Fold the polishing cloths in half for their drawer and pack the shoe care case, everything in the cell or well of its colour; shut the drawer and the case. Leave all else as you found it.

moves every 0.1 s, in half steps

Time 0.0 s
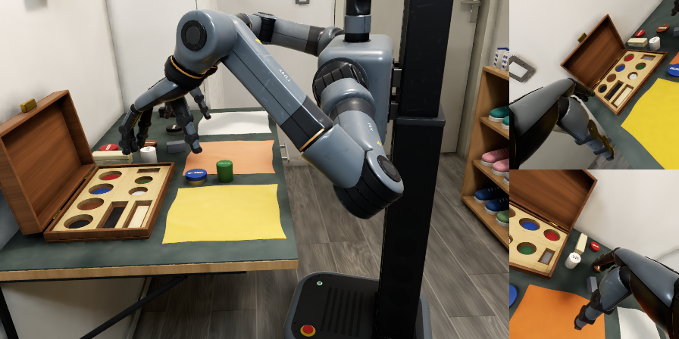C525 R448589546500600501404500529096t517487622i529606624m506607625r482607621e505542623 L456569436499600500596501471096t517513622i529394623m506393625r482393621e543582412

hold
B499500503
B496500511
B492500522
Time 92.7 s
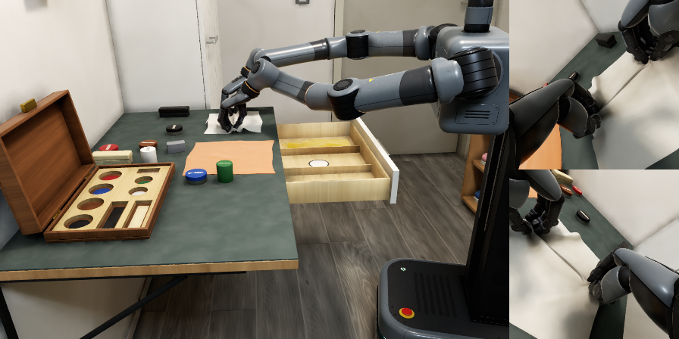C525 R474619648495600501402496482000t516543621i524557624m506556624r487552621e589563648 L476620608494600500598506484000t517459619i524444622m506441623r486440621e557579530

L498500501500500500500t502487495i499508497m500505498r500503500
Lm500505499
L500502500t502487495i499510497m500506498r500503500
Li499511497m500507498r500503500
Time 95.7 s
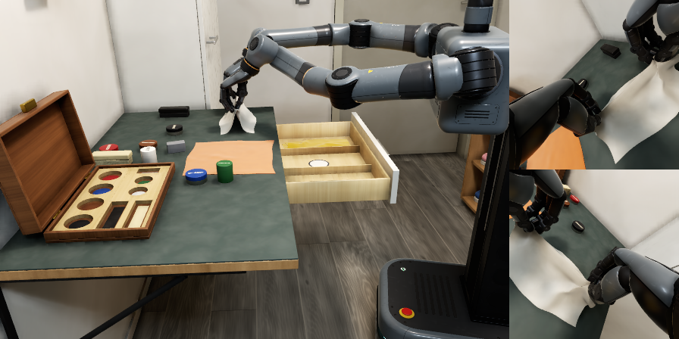C525 R478603649499600501402500482000t516543621i524557624m506556624r487552621e591554652 L478603607499600500599501484000t517460621i524444624m506444624r487450621e556571531

hold
Lm500509496
Lt502480491
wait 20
R502490501 L502490499
R504478499 L504478499
R506464500 L507464498
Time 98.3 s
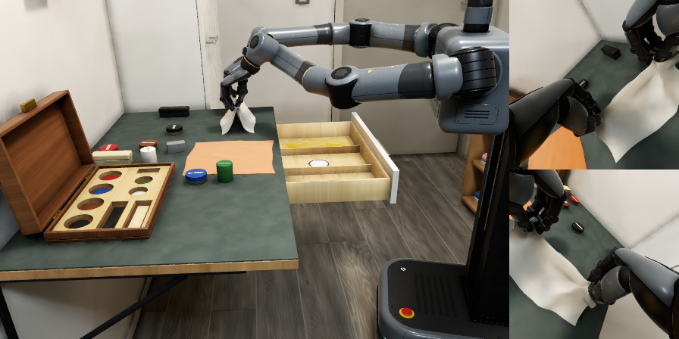C525 R478601649499600501402500482000t516543621i524557624m506556624r487552621e592553653 L478601607499600500599501484000t517460621i524444624m506444624r487450621e555570530

R508454500500502500500 L509454496
R520452495501506498500 L514450495500506500500
R532456490501512498500 L516452494500512500500e490486477
R541468486500516500500 L519468493500518500500e487494470
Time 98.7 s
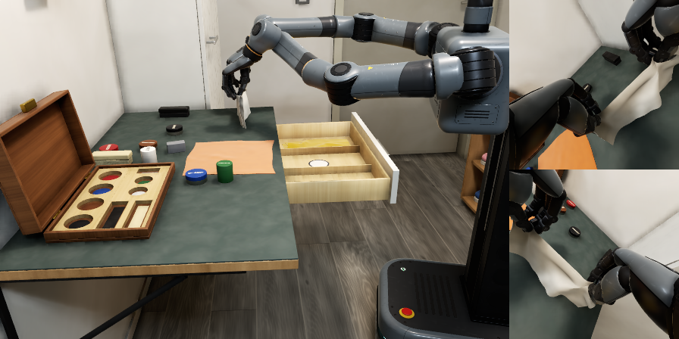C525 R483591648500600501401500487000t516543621i524557624m506556624r487552621e596548657 L481590607499600500598501479000t517460621i524444624m506444624r487450621e554567528

R548482482500520500500 L517482490500522500500
R549494480498522499500 L517494490501522498500
R547498479498522499500 L517498490501522498500
R547498479500522500500e538482522 L517500490500522500500r500501500
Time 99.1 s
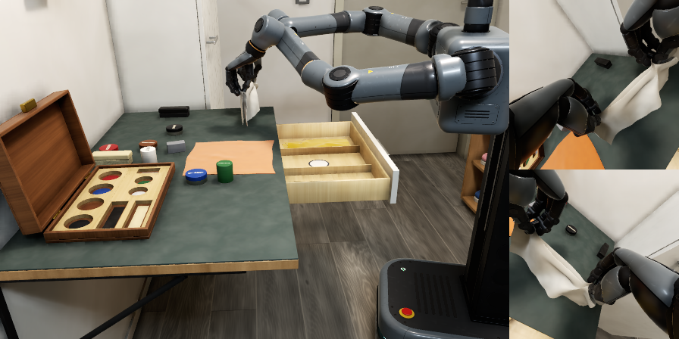C525 R493588644500600501400500503000t516543621i524557624m506556624r487552621e606545665 L485588605499600500593501463000t517460621i524445624m506445624r487450621e552569521

R546496481500522500500e533482517 L517498490500522500500
R544496481499522498500e529486514 L517496490501522498500
R544496481499520498500 L515494490501522498500
R546496481500520500500 L515496490500522500500
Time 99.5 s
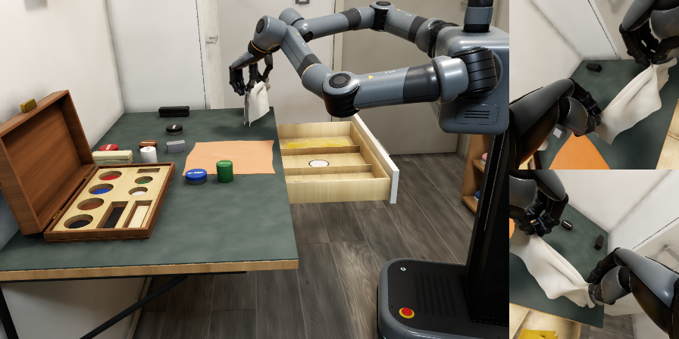C525 R503587640500600501402500520000t516543621i524557624m506556624r487552621e613541668 L489587603499600500585501448000t517459621i524444624m506445624r487451621e551572515

R548496482500522500500 L516496488500520500500
R544496481501520498500 L515496490500520500500
R538496483501518498500 L515496491500518500500
R531498485501516498500 L510498492501516498500
